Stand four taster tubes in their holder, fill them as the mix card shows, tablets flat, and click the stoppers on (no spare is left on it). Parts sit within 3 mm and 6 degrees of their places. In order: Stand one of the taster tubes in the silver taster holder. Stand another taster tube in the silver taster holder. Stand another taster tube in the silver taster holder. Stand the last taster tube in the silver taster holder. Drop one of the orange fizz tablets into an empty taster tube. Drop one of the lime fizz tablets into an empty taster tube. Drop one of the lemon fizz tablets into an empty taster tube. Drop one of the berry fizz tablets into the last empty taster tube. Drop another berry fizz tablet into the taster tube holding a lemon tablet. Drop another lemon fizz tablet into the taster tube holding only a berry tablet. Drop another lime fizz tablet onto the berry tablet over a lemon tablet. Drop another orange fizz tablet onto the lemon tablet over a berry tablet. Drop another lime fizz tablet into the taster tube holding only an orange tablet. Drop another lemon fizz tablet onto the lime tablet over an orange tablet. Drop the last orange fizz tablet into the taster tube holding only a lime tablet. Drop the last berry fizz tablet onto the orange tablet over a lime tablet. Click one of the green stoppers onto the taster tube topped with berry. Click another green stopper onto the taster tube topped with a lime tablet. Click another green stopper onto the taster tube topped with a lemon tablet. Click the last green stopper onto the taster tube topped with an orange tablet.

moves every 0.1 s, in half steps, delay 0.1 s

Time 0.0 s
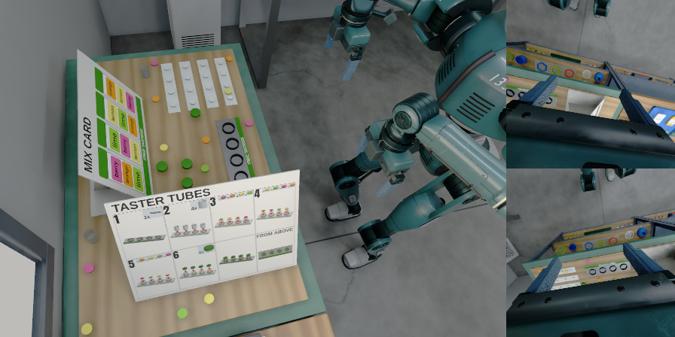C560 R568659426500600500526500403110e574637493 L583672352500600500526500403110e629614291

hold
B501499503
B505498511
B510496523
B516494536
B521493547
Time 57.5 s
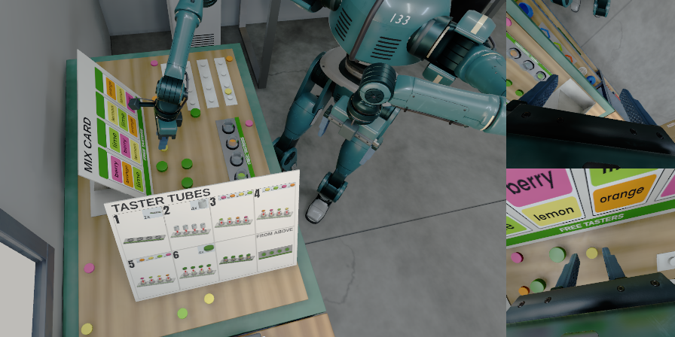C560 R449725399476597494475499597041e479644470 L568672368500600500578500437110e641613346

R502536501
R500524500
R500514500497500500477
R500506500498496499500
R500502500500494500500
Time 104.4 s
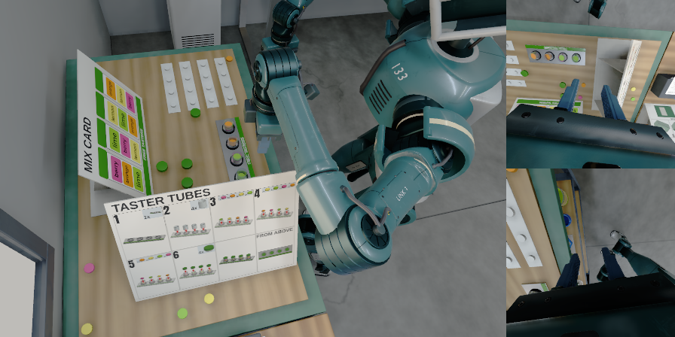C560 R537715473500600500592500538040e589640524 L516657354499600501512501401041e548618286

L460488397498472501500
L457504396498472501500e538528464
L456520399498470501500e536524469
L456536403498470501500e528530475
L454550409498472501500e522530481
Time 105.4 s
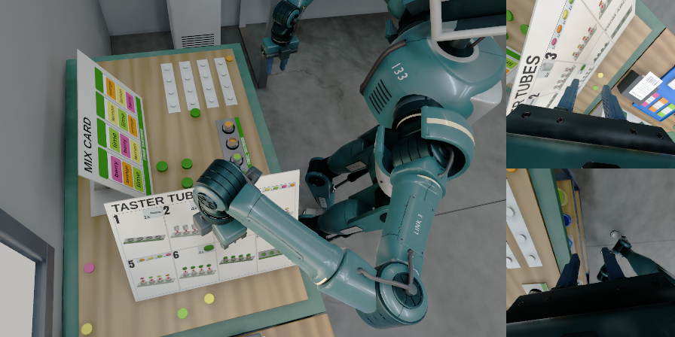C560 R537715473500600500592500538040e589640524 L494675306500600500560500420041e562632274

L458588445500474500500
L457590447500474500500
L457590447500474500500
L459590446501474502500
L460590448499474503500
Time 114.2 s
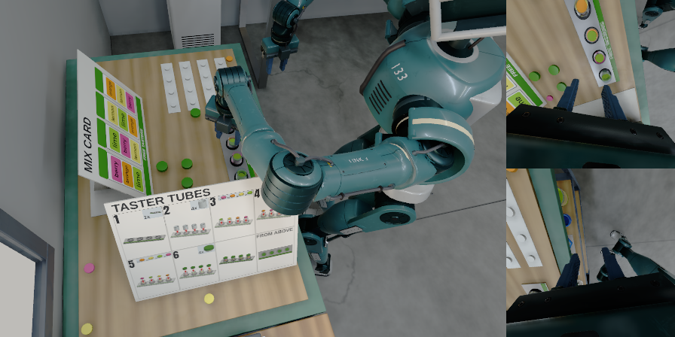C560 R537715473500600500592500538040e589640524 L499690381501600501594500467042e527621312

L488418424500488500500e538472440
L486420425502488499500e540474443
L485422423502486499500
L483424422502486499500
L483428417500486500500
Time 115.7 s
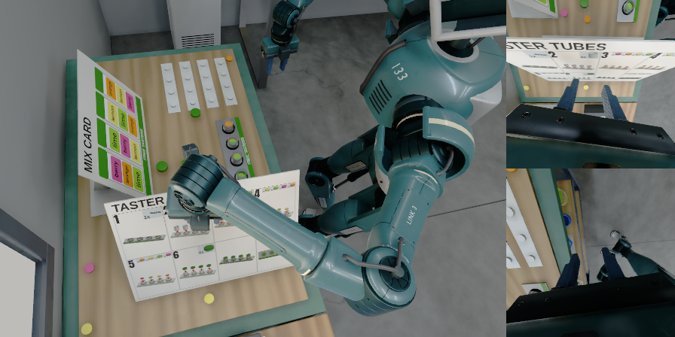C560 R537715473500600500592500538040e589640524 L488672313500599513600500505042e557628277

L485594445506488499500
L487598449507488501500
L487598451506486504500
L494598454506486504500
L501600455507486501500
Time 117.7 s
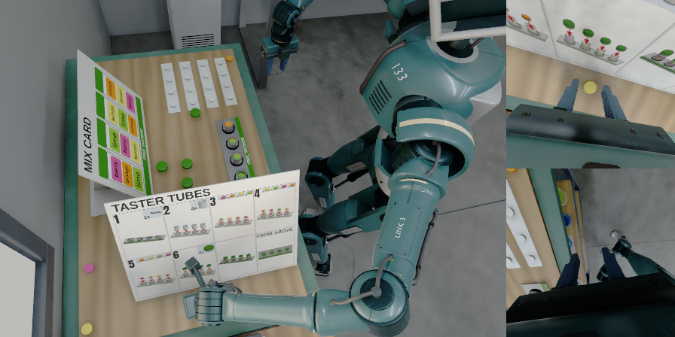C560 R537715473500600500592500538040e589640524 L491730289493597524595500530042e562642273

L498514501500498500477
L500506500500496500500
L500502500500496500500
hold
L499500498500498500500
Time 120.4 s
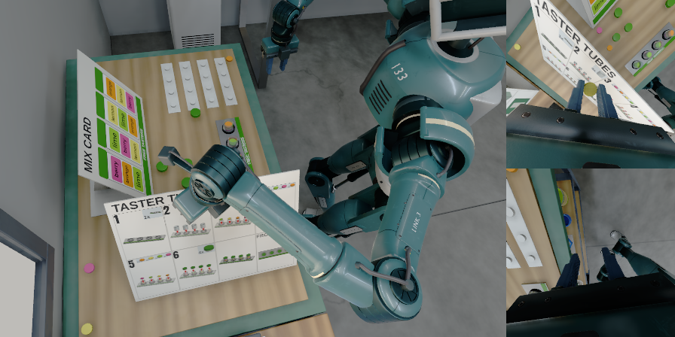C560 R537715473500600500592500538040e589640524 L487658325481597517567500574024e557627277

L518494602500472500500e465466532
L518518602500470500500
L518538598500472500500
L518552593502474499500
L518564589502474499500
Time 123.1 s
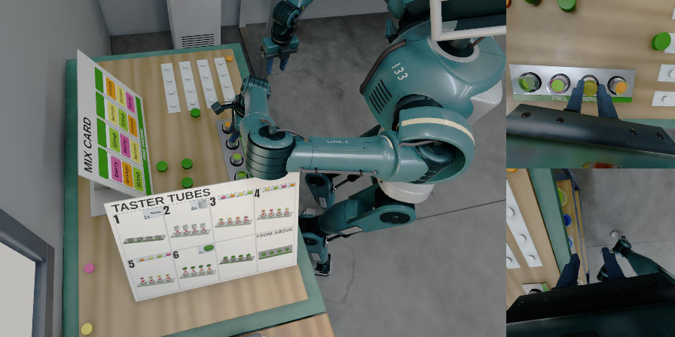C560 R537715473500600500592500538040e589640524 L502721405475597498493500600024e519636338

hold
L500504500
L500502500
hold
L500502500500500500514
L500502500500500500509
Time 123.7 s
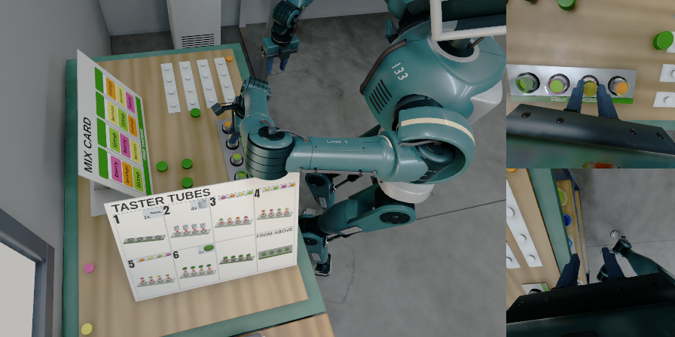C560 R537715473500600500592500538040e589640524 L502722405475597498493500600024e519637338

hold
hold
L502498499500500500509
L508478498
L518454500501500497500
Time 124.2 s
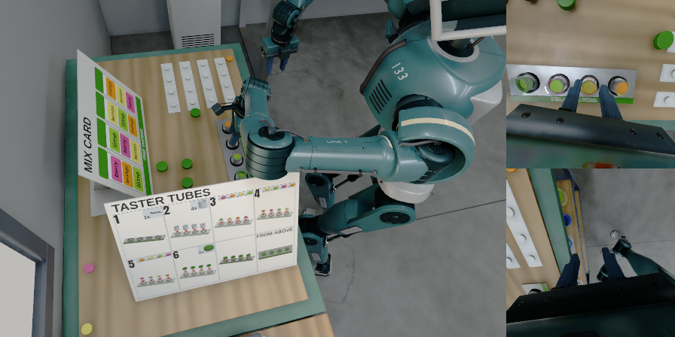C560 R537715473500600500592500538040e589640524 L502722405475597498493500600040e519636338

L541432503501500493500
L563422501501500488500
L574418502500500487500e507450488
L579418502499500485500
L582418505499500485500
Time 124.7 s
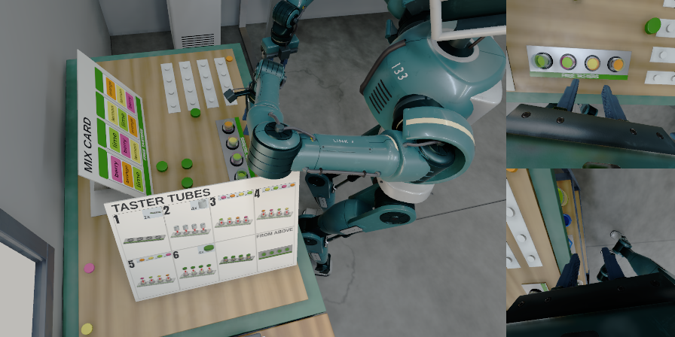C560 R537715473500600500592500538040e589640524 L516703406483599500493499600042e520625335

L582420505501500484500
L582420505501500484500
L580422504499498485500
L566436504498500487500
L547454502499500489500
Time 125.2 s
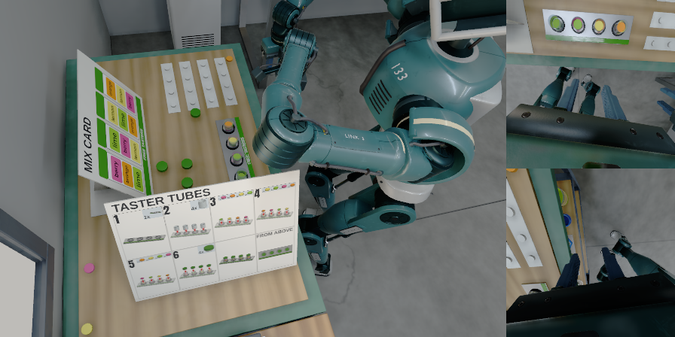C560 R537715473500600500592500538040e589640524 L537682407496600500493499600042e523616335

L525476501
hold
hold
hold
hold
B500500501
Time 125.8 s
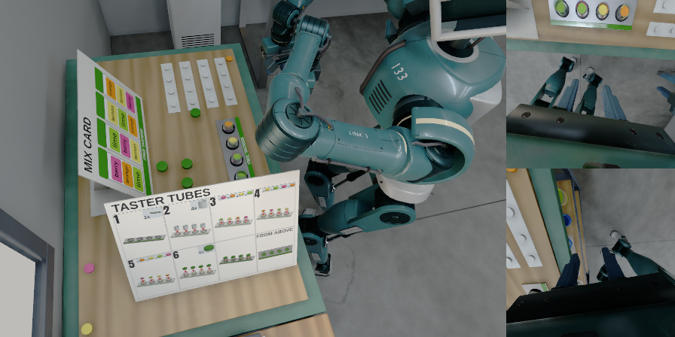C560 R537715473500600500592500538040e589640524 L542678408499600500493500600042e523614336

L500500500 B500500506
B500500516
B500500528
B500501540
B500501550
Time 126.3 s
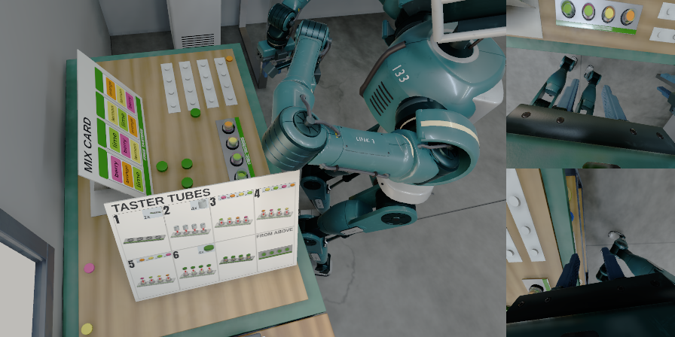C560 R531715466500600500589500545040e579640521 L541678402499600500485500599042e528614328

B499501559
B499501566
B499502572
B500502577
B500502580
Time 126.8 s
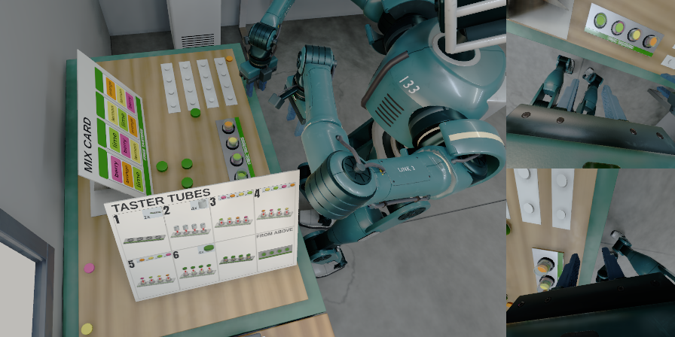C560 R517715441500600500576500565040e550640505 L542678381499600500461500592042e547614306

B500501581
B499501580
B499501577
B499502572
B500502566
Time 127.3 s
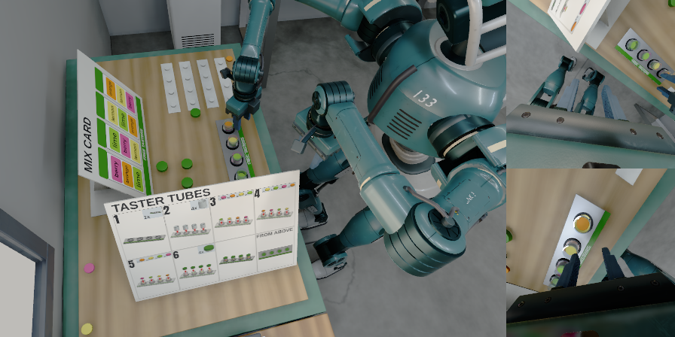C560 R509715408501600500554500584040e522640480 L550678358499600500437500577042e576614288

B500501558
B500501549
B500501539
B500500528
B500500517
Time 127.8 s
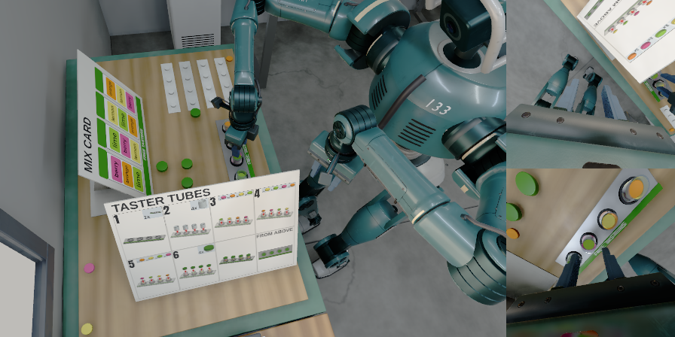C560 R508715388500600500539500592040e509640461 L557678345499600500425499566042e595614281

hold
hold
hold
hold
hold
R485500484
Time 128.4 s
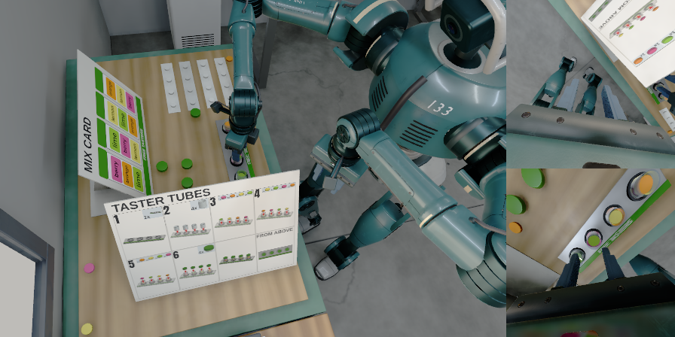C560 R508715387500600500538500592040e509640460 L558678345499600500424500565042e596614281

R463502466
R442504447
R429506436
R422506427
R418506426499500502500
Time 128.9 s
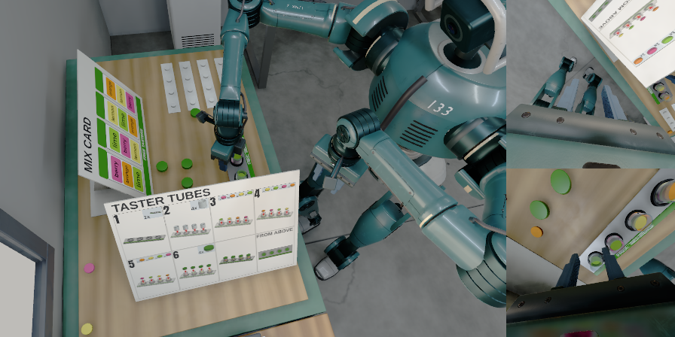C560 R496716375501600500538499592040e505642445 L558678345499600500424500565042e596614281

R420512427
R425520431
R444528448
R465532466
R484522486
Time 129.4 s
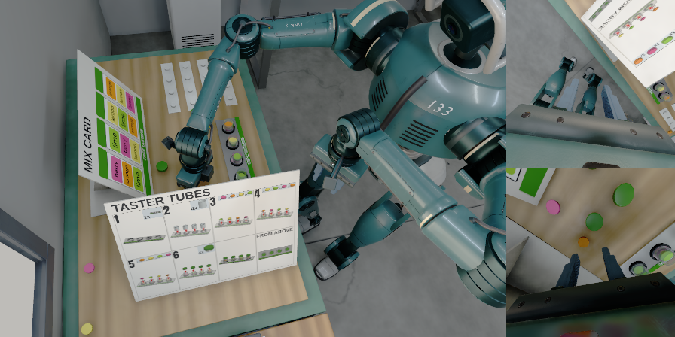C560 R478721358501600500538499592040e506648425 L558678345499600500424500565042e596614281

R495508496
hold
hold
hold
hold
R498516499
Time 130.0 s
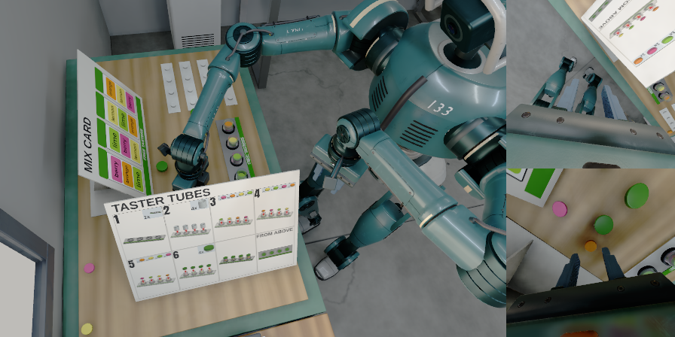C560 R477723357500600500538500593040e506648424 L558678345499600500424500565042e596614281

R497534501
R499542502
R500538500
R501528498
R502518501499500502478
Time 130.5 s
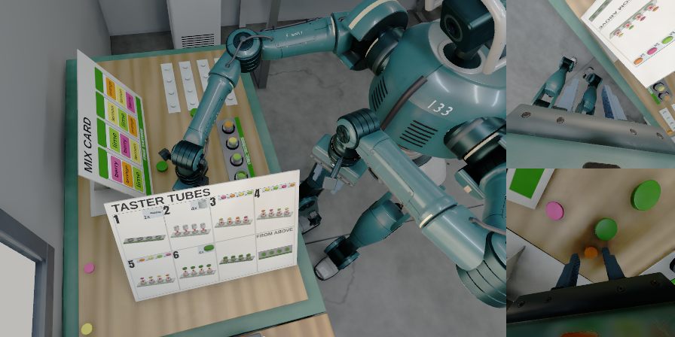C560 R477731357500600500538500593040e507653422 L558678345499600500424500565042e596614281

R499508502499498502500
R499504502500494500500
hold
hold
hold
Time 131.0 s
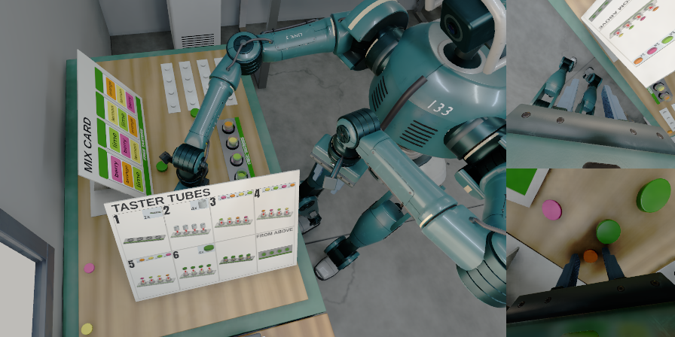C560 R477733358500600500535500594038e507653422 L558678345499600500424500565042e596614281

hold
hold
hold
R502474501500500500494
R509448503e491464514
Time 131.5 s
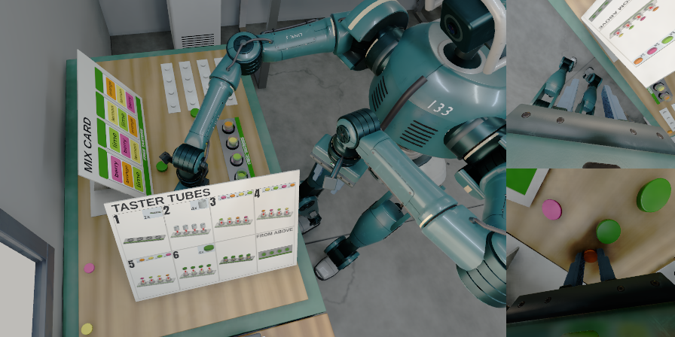C560 R477732358500600500535500594023e507653423 L558678345499600500424500565042e596614281

R533430516
R559432530
R582450542
R597476550
R603496552
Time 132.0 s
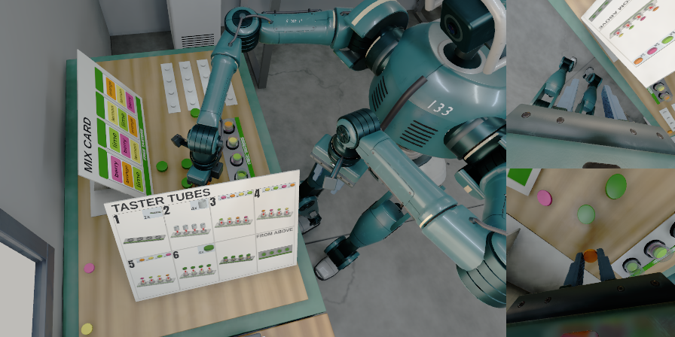C560 R490717365499600499535501594023e505642438 L558678345499600500424500565042e596615281

R599508550
R578518539
R554522526
R527516514
hold
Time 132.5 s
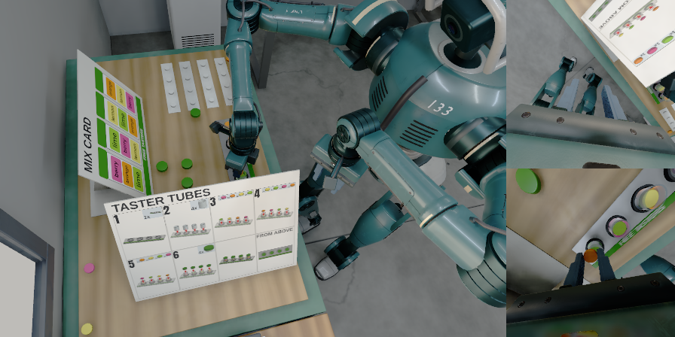C560 R510720375499600500535500594023e506643447 L558678345499600500424500565042e596615281

hold
hold
R503504499
R503510499
R502512501
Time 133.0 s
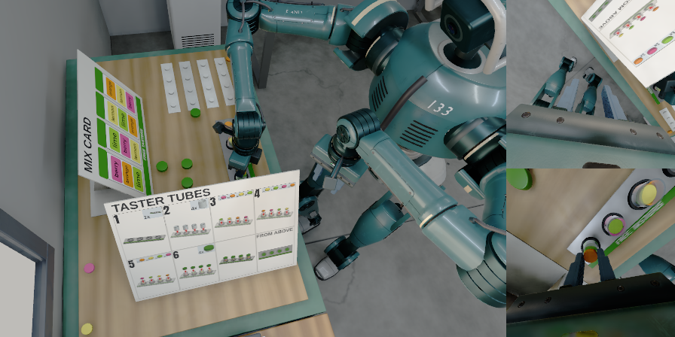C560 R511721375500600500535500594023e506644447 L558678345499600500424500565042e596614281

R500512500
hold
hold
hold
R500502500500500500515
R500502500500500500510
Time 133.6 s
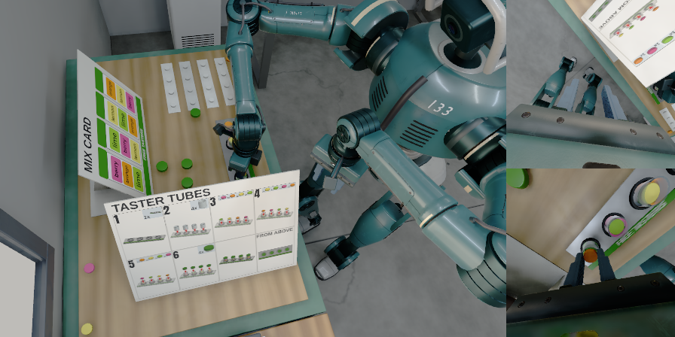C560 R511723375500600500535500594024e506645447 L558678345499600500424500565042e596614281

hold
hold
R494494498502498501508
R485478495501494503500
R464468487502486507500e497476490
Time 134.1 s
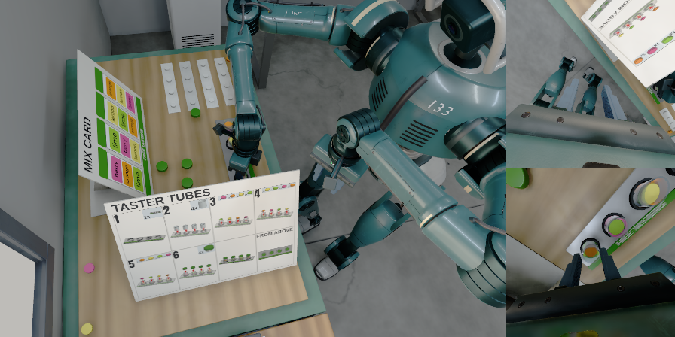C560 R510722375499600501534499594040e506644446 L558678345499600500424500565042e596614281

R440474483504478512500e496474482
R425486477505470515500
R418494475505468517500
R416498474502468518500
R418500475500468519500
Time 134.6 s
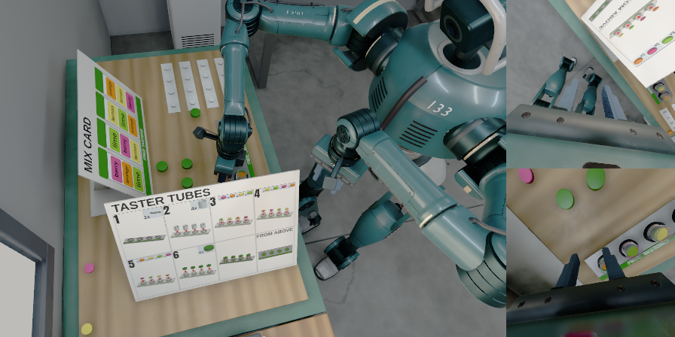C560 R493717369487599502512499599041e505640439 L558678345499600500424500565042e596615281

R418500475500468519500
R416500474500468519500
R418500475498468518500
R420500473498468518500
R420502473496468518500
